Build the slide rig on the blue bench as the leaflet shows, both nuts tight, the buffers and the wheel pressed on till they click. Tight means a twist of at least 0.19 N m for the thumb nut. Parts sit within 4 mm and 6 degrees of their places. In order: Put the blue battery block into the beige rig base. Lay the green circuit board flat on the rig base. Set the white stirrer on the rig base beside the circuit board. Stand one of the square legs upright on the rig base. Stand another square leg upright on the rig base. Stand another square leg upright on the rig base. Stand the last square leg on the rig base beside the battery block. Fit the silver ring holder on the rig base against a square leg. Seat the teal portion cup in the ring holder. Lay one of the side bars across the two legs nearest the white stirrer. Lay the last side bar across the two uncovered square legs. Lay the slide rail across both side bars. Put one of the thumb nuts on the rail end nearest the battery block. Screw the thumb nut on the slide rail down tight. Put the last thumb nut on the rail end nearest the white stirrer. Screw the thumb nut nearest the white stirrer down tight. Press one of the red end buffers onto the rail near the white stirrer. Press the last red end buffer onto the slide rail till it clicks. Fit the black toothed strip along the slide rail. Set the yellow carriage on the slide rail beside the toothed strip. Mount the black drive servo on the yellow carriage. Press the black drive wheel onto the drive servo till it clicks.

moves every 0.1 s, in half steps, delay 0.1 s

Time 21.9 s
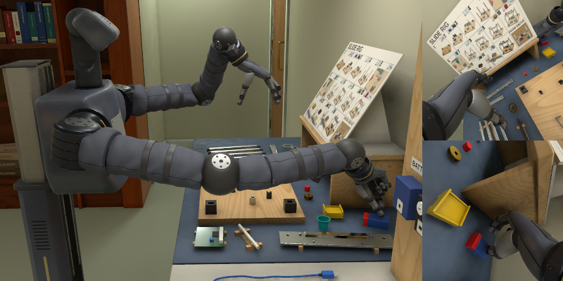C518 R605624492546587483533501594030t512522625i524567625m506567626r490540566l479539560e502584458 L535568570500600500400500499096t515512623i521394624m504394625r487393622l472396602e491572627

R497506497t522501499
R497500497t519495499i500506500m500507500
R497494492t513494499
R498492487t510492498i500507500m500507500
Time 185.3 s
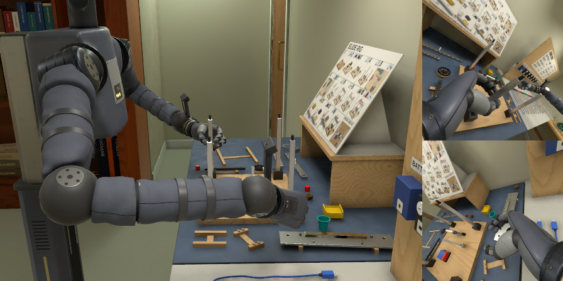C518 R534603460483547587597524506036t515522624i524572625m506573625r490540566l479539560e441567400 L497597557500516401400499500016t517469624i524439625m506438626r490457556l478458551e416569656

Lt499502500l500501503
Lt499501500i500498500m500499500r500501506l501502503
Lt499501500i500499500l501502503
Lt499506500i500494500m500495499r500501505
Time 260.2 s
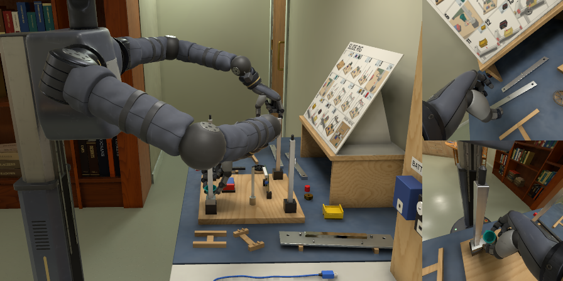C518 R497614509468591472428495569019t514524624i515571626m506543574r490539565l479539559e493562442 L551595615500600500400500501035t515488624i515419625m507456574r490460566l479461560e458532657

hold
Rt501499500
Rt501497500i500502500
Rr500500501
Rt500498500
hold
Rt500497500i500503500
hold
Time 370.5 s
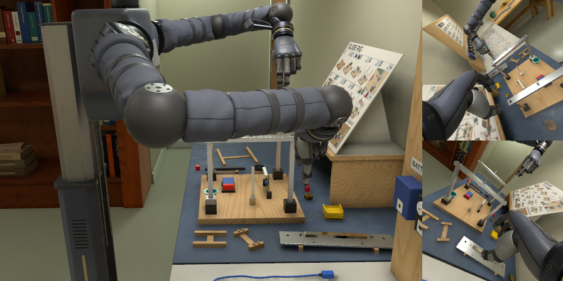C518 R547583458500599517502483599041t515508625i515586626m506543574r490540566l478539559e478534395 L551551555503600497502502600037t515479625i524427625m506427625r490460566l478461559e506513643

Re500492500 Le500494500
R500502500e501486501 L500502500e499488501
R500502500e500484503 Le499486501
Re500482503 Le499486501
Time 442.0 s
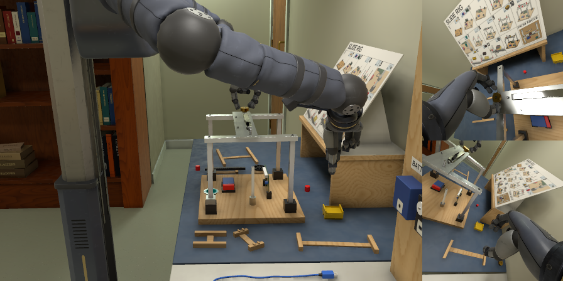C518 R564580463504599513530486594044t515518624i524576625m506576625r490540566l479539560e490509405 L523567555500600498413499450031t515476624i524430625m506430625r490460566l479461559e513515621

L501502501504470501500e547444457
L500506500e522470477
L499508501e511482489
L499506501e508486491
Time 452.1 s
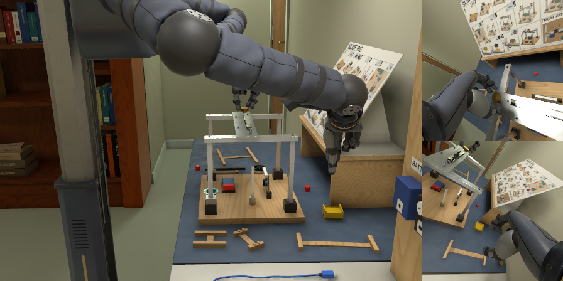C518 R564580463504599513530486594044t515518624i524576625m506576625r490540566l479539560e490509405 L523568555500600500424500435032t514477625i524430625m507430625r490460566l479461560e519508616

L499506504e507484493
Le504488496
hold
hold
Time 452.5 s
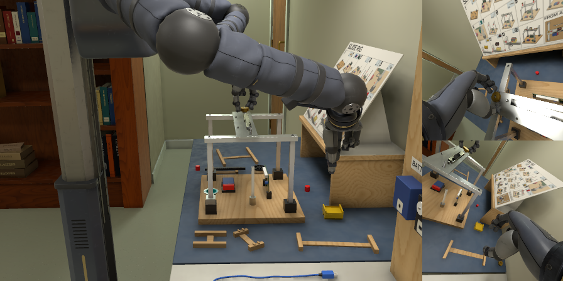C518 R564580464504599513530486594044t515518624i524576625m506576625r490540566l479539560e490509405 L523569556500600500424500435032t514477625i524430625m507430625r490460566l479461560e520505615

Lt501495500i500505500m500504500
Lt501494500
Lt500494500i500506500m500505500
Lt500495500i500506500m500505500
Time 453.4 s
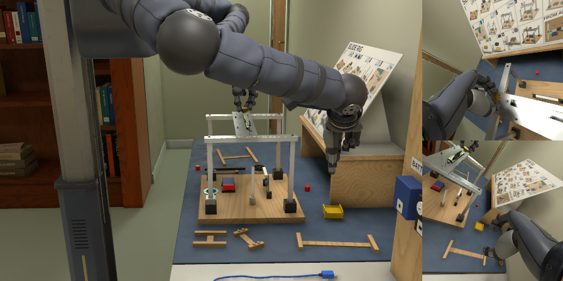C518 R564580463504599513530486594044t515518624i524576625m506576625r490540566l479539560e490509405 L523569555500600500424500435019t515471625i524437626m507438626r490460566l479461559e520505615

Li499506498r500500497l501500497
Li499507498m499504498r500500497l501500497
Lt501490497r500500497
Lr500500497l500500498
L500500500500502500500t501489497r500500497l500500498
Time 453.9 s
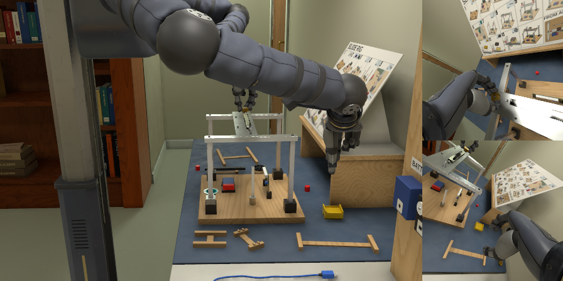C518 R564580464504599513530486594044t515518624i524576625m506576625r490540566l479539560e490509405 L523569555500600500424500435018t515470624i524437626m506437625r490460561l480461555e520505615

L500500500500514500500l500500498
L500500500500528500500i499507498r500499497l500499498
L500500500500546500500
L499500501500560500500t501488497m500504499l500499499e495454537
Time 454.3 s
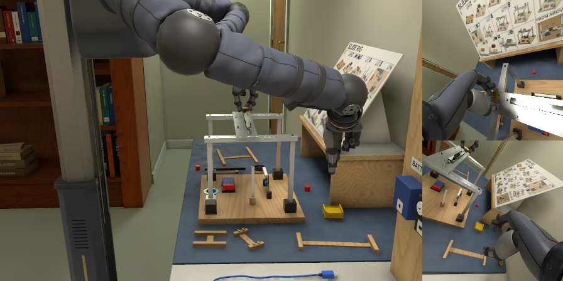C518 R564580463504599513530486594044t515518624i524576625m506576625r490540566l479539560e490509405 L523569555500600500415500447017t515470624i524438626m506438625r490459558l479460552e520502618

L500500503500566500500i499508498m500505499r499499499l500499499e491448541
L500500500500566500500t500487496m500505498e487450548
L500500500500566500500r500499499l500499499e479454550
L500500500499566501500r500499499e467464560
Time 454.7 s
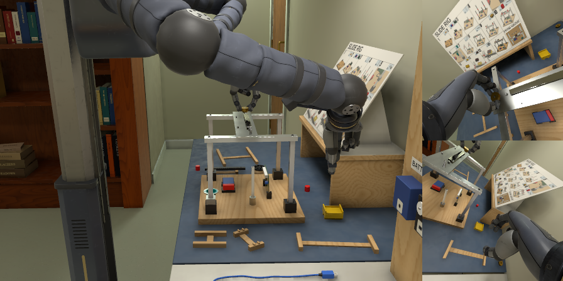C518 R564580464504599513530486594044t515518624i524576625m506576625r490540566l479539560e490509405 L523569555500600500400500494016t515469624i525438626m506438625r490458557l478459551e517491628

L499500501499566501500e454480567
L497500503500566500500e447490569
L499500501500566500500e447494560
L501502501499566501500e455484549
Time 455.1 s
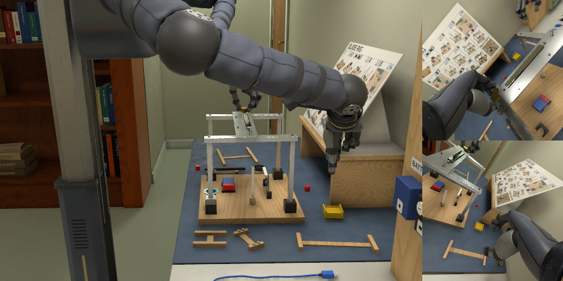C518 R564580464504599513530486594044t515518624i524576625m506576625r490540566l479539560e490509405 L523569555500600501410500543016t515469624i525438626m506438625r490458556l478458551e507488641

L501500501499566501500e464480537
L501500501499566501500e474478527
L501502499499566501500e489476511
L499500499499566501500e510462493
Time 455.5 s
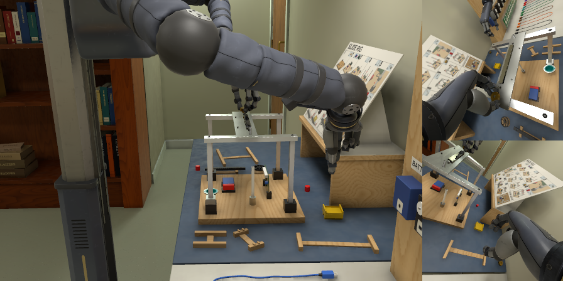C518 R564580464504599513530486594044t515518624i524576625m506576625r490540566l479539560e490509405 L523569556500600501442499581016t515469624i525438626m506438625r490458556l478458551e502483647

L500500500500560500500e525444477
L500500497497554500500e546420447
L501500499500544500500e553406429
L506500503501530499500e533442451
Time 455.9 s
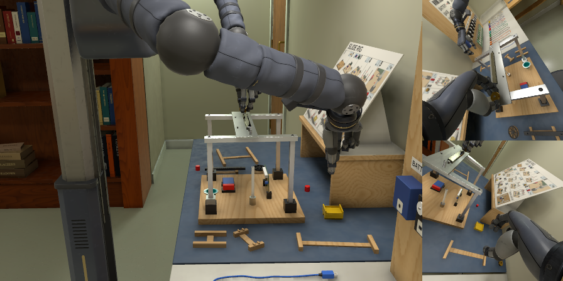C518 R564580464504599513530486594044t515518624i524576625m506576625r490540566l479539560e490509405 L522569555500600499482501598016t515469624i525438626m506438625r490458556l478458551e510467637

L504500501501522499500e507494490
L499500501500520500500e490528519
L497498503499520501500
L499500501499518501500t499488496i498508497r500499500
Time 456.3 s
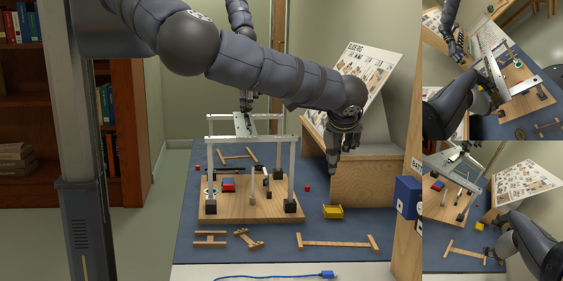C518 R564580463504599513530486594044t515518624i524576625m506576625r490540566l479539560e490509405 L523569555500600500498500600016t515469624i525438626m506438625r490458556l478458551e509470638

L500500500500518500500
L500500497500524500500e489540517
L500500497500542500500e496550510
L500500500500558500500
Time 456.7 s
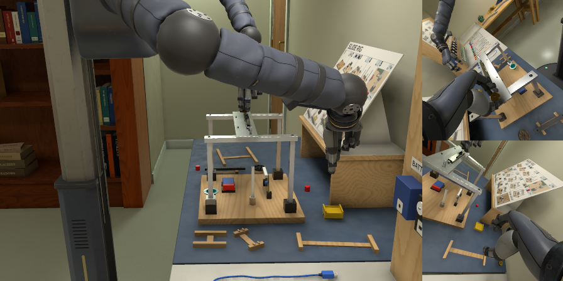C518 R564580463504599513530486594044t515518624i524576625m506576625r490540566l479539560e490509405 L523569555500600500516500599016t514469624i524438625m506438625r490457556l478458551e508479641

L499500501500564500500
L500500500500566500500
L500500497500568500500e533512457
L500500497500564500500e533506457
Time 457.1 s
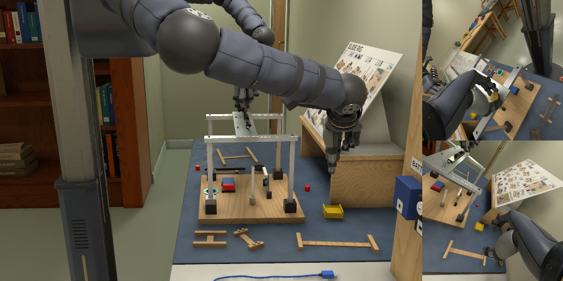C518 R564580464504599513530486594044t515518624i524576625m506576625r490540566l479539560e490509406 L523569556500600500560500580016t514469624i524438625m506438625r490457556l478458551e513484635

L499500499500552500500e526504464
L499500501500536500500e518502473
L501500501501518499500e511498483
hold
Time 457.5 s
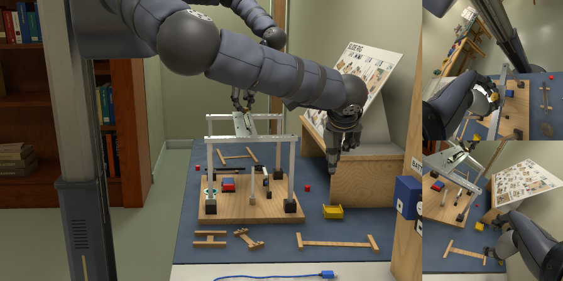C518 R564580463504599513530486594044t515518624i524576625m506576625r490540566l479539560e490509405 L523569555500600500584501555016t514469624i524438625m506438625r490457556l478458551e517485629

hold
hold
Lt501491498i499505498m501503499
Lt500497500i500502500m500501500
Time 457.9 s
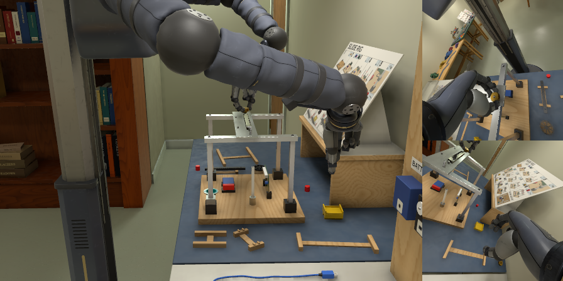C518 R564580463504599513530486594044t515518624i524576625m506576625r490540566l479539560e490509405 L523569555500600500584500554018t514470624i525438626m506437625r490457556l478458551e517485629

Lt500501500i500499500m500499500
Lt500502500i500498500m499498500
Lt500503500i500497500m500496500
Lt500504500i500495500m500495500
Lt500504500i499494500r500500503l500501501
Lt501503500m501497500r500503506l500502505
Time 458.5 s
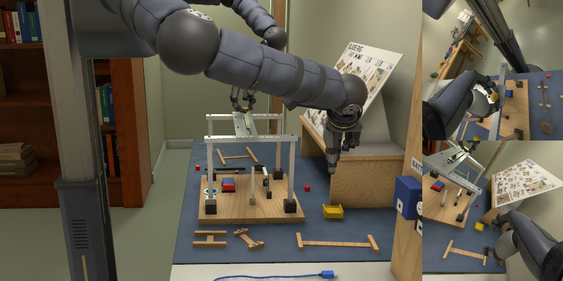C518 R564580464504599513530486594044t515518624i524576625m506576625r490540566l479539560e490509405 L523569555500600500584500554028t514475624i524432626m506432625r490457557l478459551e517485629

Lr500501504l500501504
Lr500502505l501501506
L499498499r500501505
L499492499r500501503l501501504
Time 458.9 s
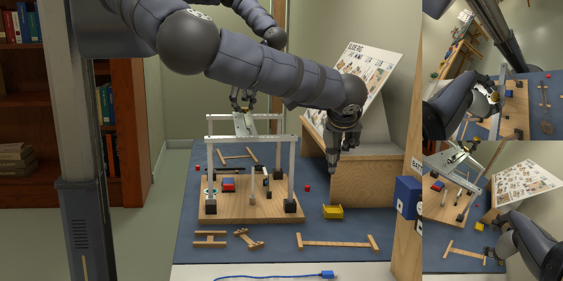C518 R564580464504599513530486594044t515518624i524576625m506576625r490540566l479539560e490509405 L523569555500600500584500554031t515476624i524430626m506430625r490459563l479460557e517485629

L499488499500496500500r500500502
L499492501500478500500l500500501
L499496501500456500500
L500500503500430500500e465490547
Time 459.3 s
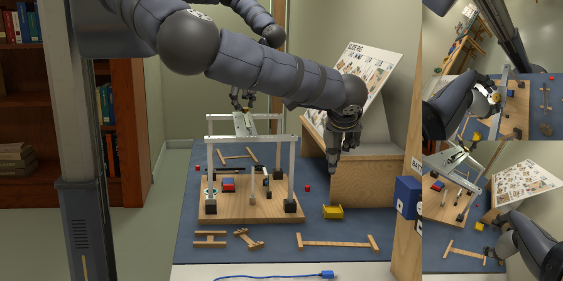C518 R564580463504599513530486594044t515518624i524576625m506576625r490540566l479539560e490509405 L523567555500600501574499568031t515476624i524430626m506430625r490460566l479461560e514484633

L500500503500414500500e460480553
L499500501499412499500e461474546
L497500500499418499500e472462529
L499498499499432499500
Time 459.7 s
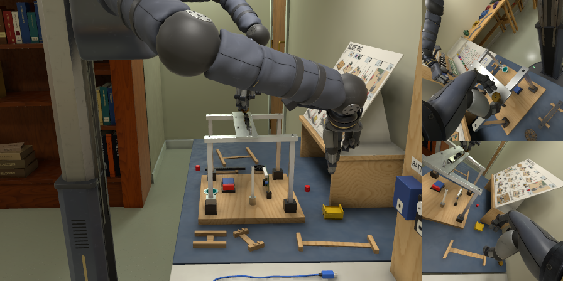C518 R564580464504599513530486594044t515518624i524576625m506576625r490540566l479539560e490510405 L523567556500600501519499598031t515476624i524430626m506430625r490460566l479461560e507478641

L499498499499448501500
L500498497499456501500e497480503
L499500499500460500500e481524523
L497500500500458500500e464564540
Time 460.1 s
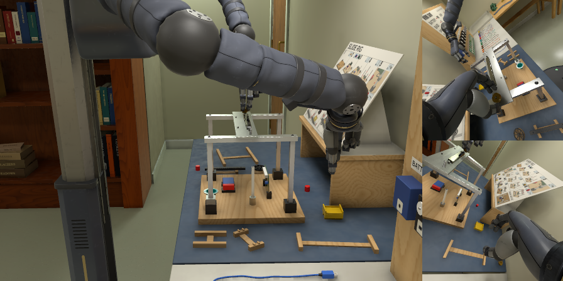C518 R564580463504599513530486594044t515518624i524576625m506576625r490540566l479539560e490509405 L523567555500600500484500599031t515476624i524430626m506430625r490460566l479461560e505474643

Re497504500 L497502503500446500500e448592545
L501498504500434500500
L501500501501424499500
L503500497501414499500
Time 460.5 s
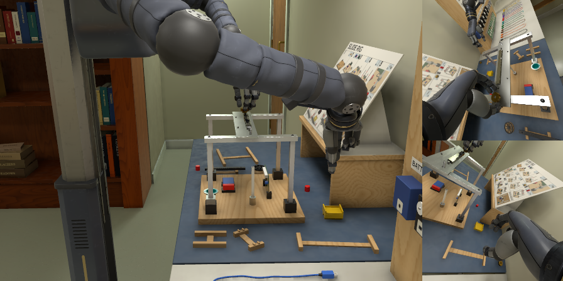C518 R564580464504599513530486594044t515518624i524576625m506576625r490540566l479539560e489510405 L522567556499600500441499581031t515476624i524430626m506430625r490460566l479461560e496493650

L504500496500406497500e508574474
L503500497500402497500e528570454
L501500499500402500500e539572437
L499500499500404500500e543576422
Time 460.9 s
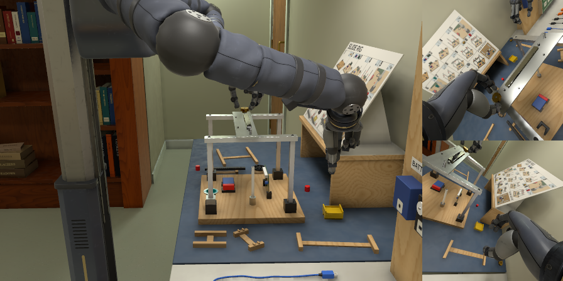C518 R564580464504599513530486594044t515518624i524576625m506576625r490540566l479539560e489510405 L523567555500600499402500521031t515476624i524430626m506430625r490460566l479461560e500508642

L497500500503412500500e538570417
L499500499503430500500e526554430
L499502499503448500500e516540443
L499502499503454500500e521524450
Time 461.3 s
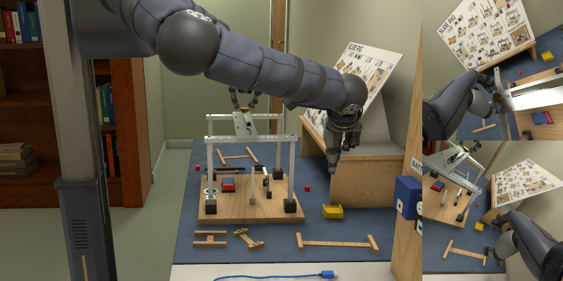C518 R564580463504599513530486594044t515518624i524576625m506576625r490540566l479539560e489510405 L523567555500600499406500467031t515476624i524430626m506430625r490460566l479461560e505520628

L499500499501456501500e556470448
L501500499501454501500e578422445
L503500500501456501500e567420448
L501506499501474501500e539452466
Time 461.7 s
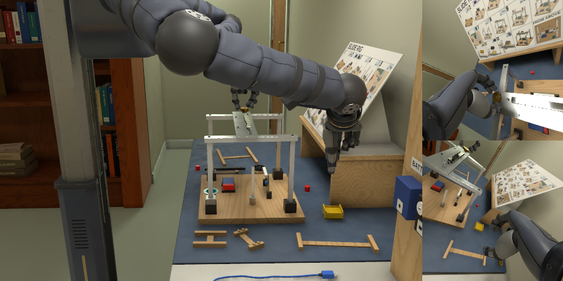C518 R564580464504599513530486594044t515518624i524576625m506576625r490540566l479539560e489509406 L523567555501600499422500437031t515476624i524430626m506430625r490460566l479461560e517509617

L500510500e515480484
L499508504e504492496
hold
L499502501
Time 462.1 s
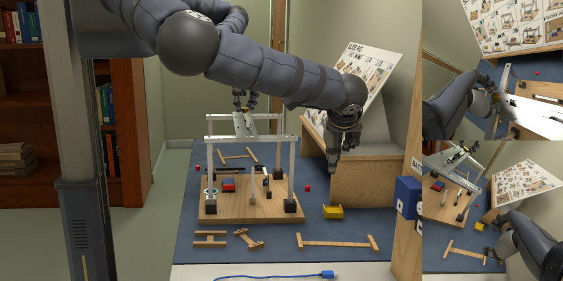C518 R564580464504599513530486594044t515518624i524576625m506576625r490540566l479539560e489510405 L523569555500600500424500435031t515476624i524430626m506430625r490460566l479461560e520507615

Lt500499500i500502500
Lt500495500i500506500m500504501
hold
Lt500495500i500506500m500505500
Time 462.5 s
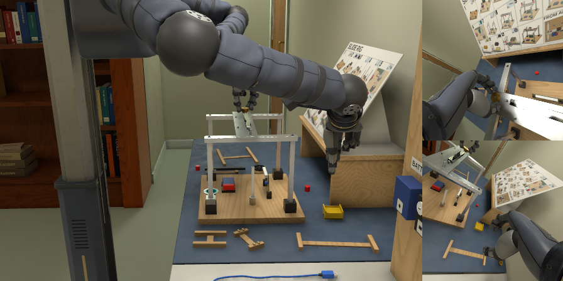C518 R564580463504599513530486594044t515518624i524576625m506576625r490540566l479539560e489510405 L523569555500600500424500435024t515473624i524435626m506433626r490460566l479461560e520507615

Lt500496500i500506500m500506500
Lt500501500i500501500m500506500
Lm500503500
Lt501493499i499504499m500501499l500500499
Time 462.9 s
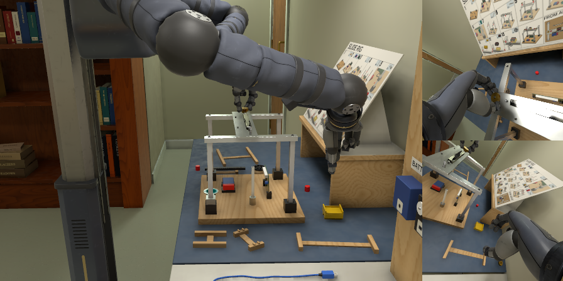C518 R564580464504599513530486594044t515518624i524576625m506576625r490540566l479539560e489510405 L523569555500600500424500435021t515474625i524437626m507438626r490460566l479461560e520507615

Lt501487497i499507498m500502498r500500497l500500497
Lt501490498i500505499
Lt501491497i499506498m500504498r500500497l501500497
Lt501490497r500500497
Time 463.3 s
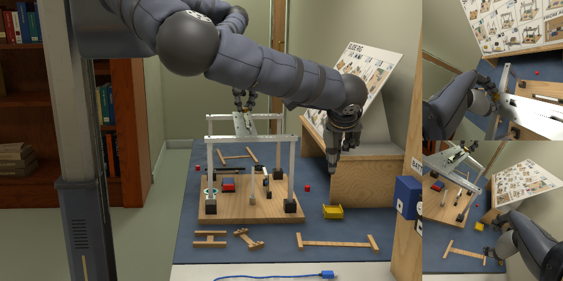C518 R564580464504599513530486594044t515518624i524576625m506576625r490540566l479539560e489510405 L523569555500600500424500435018t515471624i524438626m507438625r490460563l479461557e520507615

L500500500500508500500i499507498r500500497l501499498
L500500500500522500500r500500497l500499498
L500500500500540500500r500500497l500500498
L500500500500556500500t501489497l500500498e496458533
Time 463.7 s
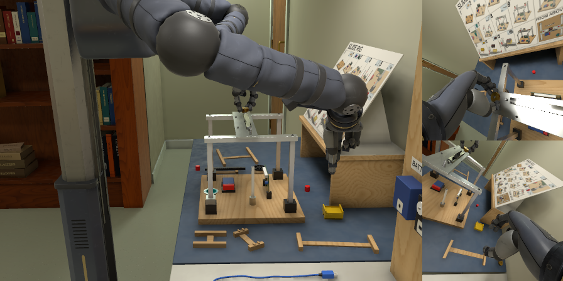C518 R564580463504599513530486594044t515518624i524576625m506576625r490540566l479539560e489510405 L523569555500600500414500448018t516471624i524438626m507438625r490460559l479460554e519504618

L499500501500564500500r500499498l500499498e494450541
L499500501500566500500t500488497m499504498e488452547
L499498501500566500500t500487497i498507498m499505498l500499499e481454551
L499500501500566500500i498508498r499499499l500499499e475452554
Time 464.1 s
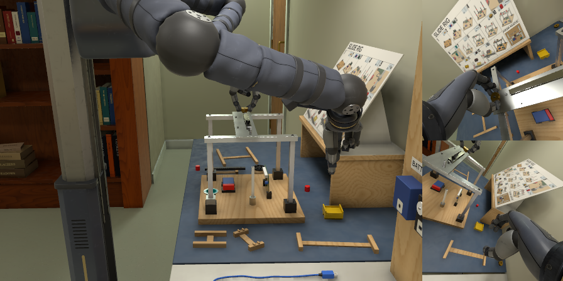C518 R564580464504599513530486594044t515518624i524576625m506576625r490540566l479539560e489510405 L523569555500600500400500495017t516470624i524438626m506438625r491459557l479459552e517494627

L499500501499566501500e463466561
L499500501499566501500r500499499e451480567
L500500503500566500500e449488564
L501500501499566499500e451488553
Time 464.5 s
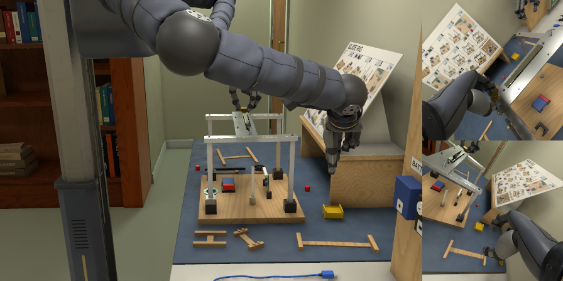C518 R564580464504599513530486594044t515518624i524576625m506576625r490540566l479539560e489509406 L523569555500600501410500544017t516470624i524438626m506438625r490458556l478458551e508488640

L501500501497566500500e460482542
L501502501499566501500e471478530
L501502501499566501500e482476519
L501502501500566500500t499488496i499508497r499499499e503464500
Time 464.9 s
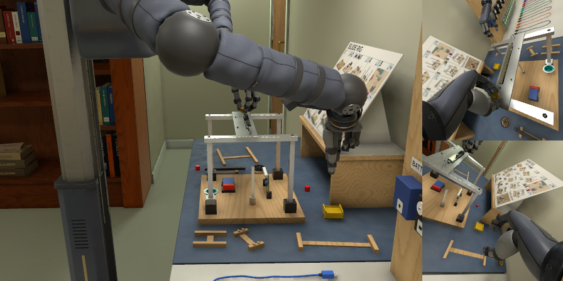C518 R564580463504599513530486594044t515518624i524576625m506576625r490540566l479539560e489510405 L522569555500600500443500582017t516470624i524438626m506438625r490458556l478458551e502483647

Re500500500 L501502501500562500500e521450481
L501500499499556501500e536434463
L501500499499552501500e554408430
L504500501501538499500e543428439
